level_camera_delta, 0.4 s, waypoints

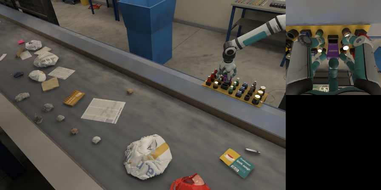R 518 929 1191, 14 98 15, 8 -16 98, 49, tips 0 -51 147, 48 -15 146, 16 21 147, 13 -17 93, -27 -9 148. Base. Camera 1189, -6 66 75, 100 8 0

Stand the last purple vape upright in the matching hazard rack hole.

R501518498500500500499t500500500i500500500m498499499r500500500l501501499
